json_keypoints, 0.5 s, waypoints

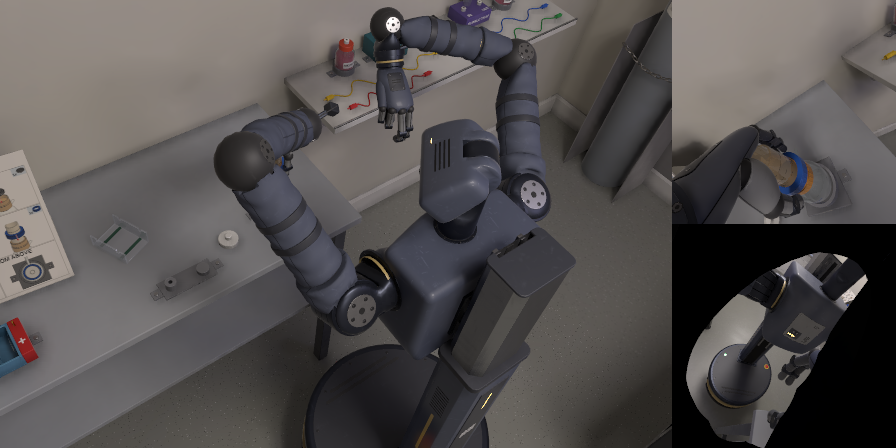R 370 -130 1063, 0 0 -100, -94 34 0, 44, tips 15 18 125, 23 76 125, 6 76 125, -10 40 66, -21 39 60. L 502 106 961, 0 0 -100, -99 -17 0, 64, tips 15 -7 124, 21 -86 126, 4 -86 125, -12 -87 122, -28 -89 109. Base. Camera -382 665 2063, 47 -41 -78, -58 -81 8
{"right": {"points": [370.1, -129.6, 1182.6, 400.1, -140.6, 1062.6, 340.2, -118.8, 1062.6], "thumb": [15.0, 17.6, 124.6], "index": [23.4, 76.3, 125.5], "middle": [6.5, 76.1, 125.1], "ring": [-9.9, 40.1, 66.5], "little": [-21.4, 39.3, 59.5]}, "left": {"points": [502.1, 106.9, 1080.8, 460.8, 99.2, 960.7, 543.8, 113.7, 960.8], "thumb": [14.8, -7.1, 124.3], "index": [20.6, -86.2, 125.5], "middle": [3.9, -86.4, 125.0], "ring": [-12.4, -86.6, 121.7], "little": [-27.9, -88.7, 109.2]}, "base": [0.0, 0.0, 0.000]}

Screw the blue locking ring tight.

{"right": {"points": [370.9, -129.9, 1182.2, 400.7, -140.7, 1062.1, 340.9, -119.0, 1062.2], "thumb": [14.9, 18.2, 124.0], "index": [23.4, 76.2, 125.5], "ring": [-9.9, 40.1, 66.6], "little": [-21.1, 39.5, 59.0]}, "left": {"points": [506.9, 106.7, 1080.1, 492.7, 67.4, 960.0, 521.8, 146.4, 960.2], "thumb": [14.9, -6.8, 124.3], "index": [20.6, -86.0, 125.5], "middle": [3.9, -86.3, 125.0], "ring": [-12.4, -86.8, 121.7]}, "base": [0.1, 0.0, 0.000]}
